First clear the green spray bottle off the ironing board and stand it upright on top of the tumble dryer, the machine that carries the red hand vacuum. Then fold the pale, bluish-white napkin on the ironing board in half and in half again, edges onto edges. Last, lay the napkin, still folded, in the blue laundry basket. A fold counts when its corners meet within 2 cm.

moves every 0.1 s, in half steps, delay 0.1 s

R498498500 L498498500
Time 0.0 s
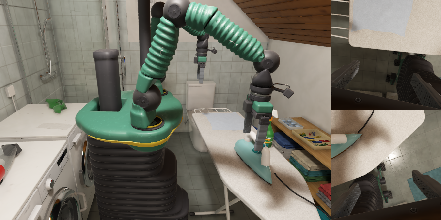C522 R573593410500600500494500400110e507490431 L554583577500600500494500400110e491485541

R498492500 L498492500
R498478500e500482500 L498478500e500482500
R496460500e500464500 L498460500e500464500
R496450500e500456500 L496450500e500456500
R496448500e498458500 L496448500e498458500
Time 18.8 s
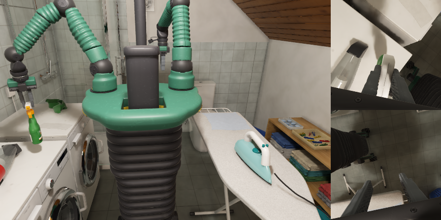C522 R495571609500600500490500600058e517474540 L324600503490598518588500548024e385481517

L504552496
L506536496
L506516496
hold
hold
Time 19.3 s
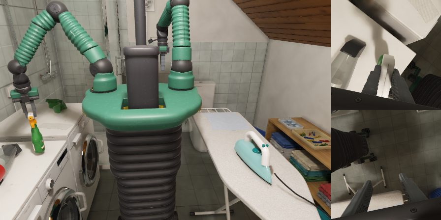C522 R494571609500600500490500600058e517474540 L324612503490598518588500548024e376486517

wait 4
L502492498
hold
hold
hold
L504496496
L504500496
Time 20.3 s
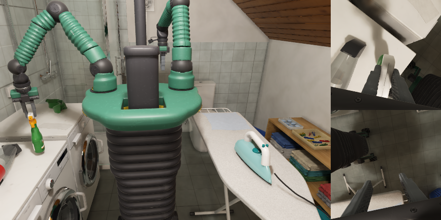C522 R495571609500600500490500600058e517474540 L324612503490598518588500548024e376486517

L502504498
L502506498
L504506498
L504504498
L504504496
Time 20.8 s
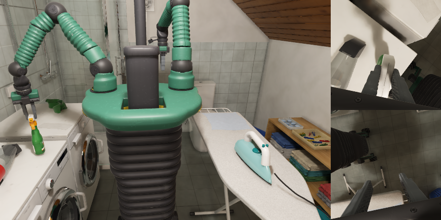C522 R495571609500600500490500600058e517474540 L324615503490598518588500548024e374488517

L504504496
L504504498
L504504498
L502494498
hold
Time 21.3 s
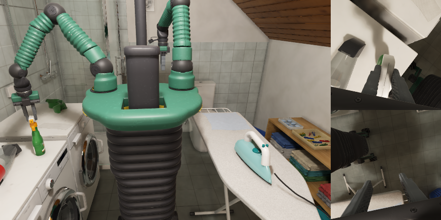C522 R495571609500600500490500600058e517474540 L324616503490598518588500548024e373489516

L500494498
hold
hold
hold
L504496498500500500536
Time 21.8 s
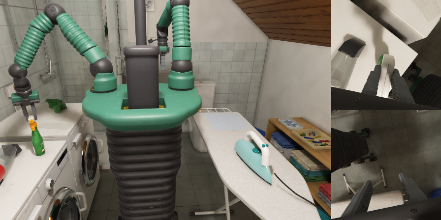C522 R495571609500600500490500600058e517474540 L324616503490598518588500548024e373489516

hold
hold
hold
hold
hold
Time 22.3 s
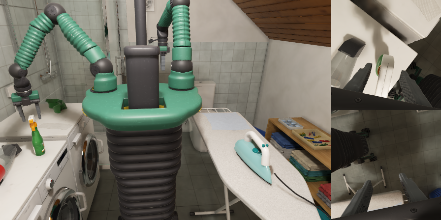C522 R495571609500600500490500600058e517474540 L324616503490598518588500548060e373489516

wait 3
L502494498
L502474498
L502450498
L504424498
L508406503500502500500
L521404516500510500500
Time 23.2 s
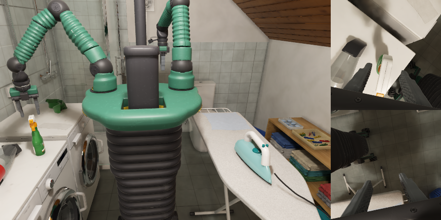C522 R495571609500600500490500600058e517474540 L324607503490598518588500548060e379484517

L540414533498520500500
L556442550496528502500
L565470563496534502500
L571482567496538500500
L571484567496538500500
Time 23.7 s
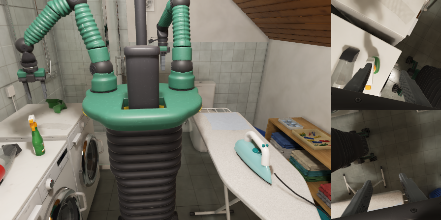C522 R495571609500600500490500600058e517474540 L335589513492598517595503530060e401474513

L571484567496538502500
L571484565496538502500
L573484566498540500500
L573484566498538500500
L571484565496538502500
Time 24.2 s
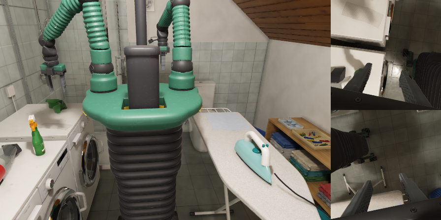C522 R495571609500600500490500600058e517474540 L354586532496599515600505494060e416471504

L571484565496538502500
L573484566496538500500
L571484565498538500500
L571484567498538500500
L571484565498538500497
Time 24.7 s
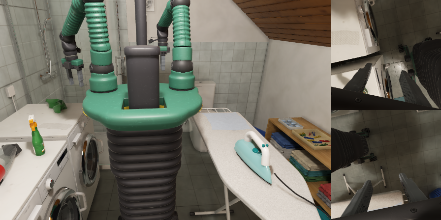C522 R495571609500600500490500600058e517474540 L372582550498599512591506460060e423471499

L571484565498538500500
L571484567498538500500
L571484567496538500500
L571484567496538500500
L571484567498538500500
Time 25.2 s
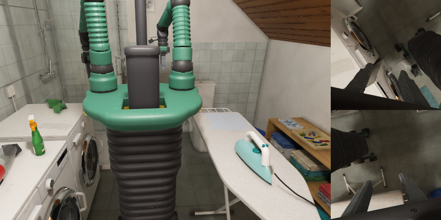C522 R495571609500600500490500600058e517474539 L391579568500600508572505430057e422471502

L571484567498538500500
L571484567498538500500
L571484565498538500500
L569486565498538502500
L569486565496536502500
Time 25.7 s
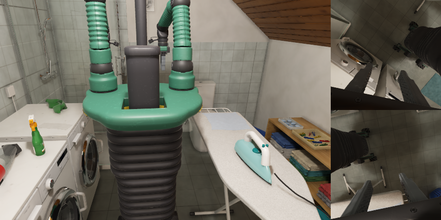C522 R495571609500600500490500600058e517474539 L410575586501600504543503410057e420471514

L566486561496534500500
L558486554498532500500
L543490541500524500500
L530492526500516500500
L513494511
